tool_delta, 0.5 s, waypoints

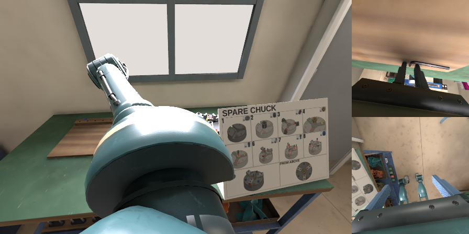R 451 156 -81, 0 100 0, 18 0 -98, 110. L -239 459 475, -3 71 -70, 100 -3 -7, 21. Base. Head 80 34. Camera 487, 0 56 83, 100 0 0

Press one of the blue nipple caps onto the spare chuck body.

R500499499500500500500 L519550449506515507501 B500500500 E500500
